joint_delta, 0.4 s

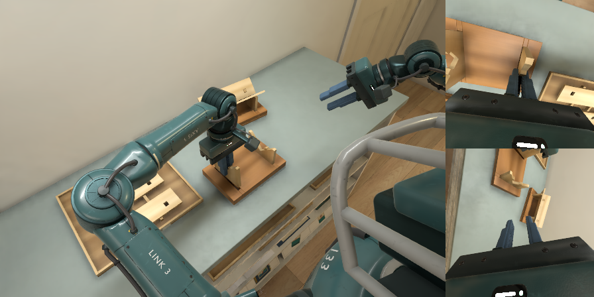R joints 116 66 -91 112 -66 60 -97, 471 -178 190, 43 61 -67, 39 55 74, 26. L joints 116 29 -107 93 -63 87 -101, 455 109 65, -9 -3 -100, -34 94 0, 8. Torso joints 256. Base. Camera 20 260 672, 63 -20 -75, -35 -94 -3

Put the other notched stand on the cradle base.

L497501498504493493503492 B500500500
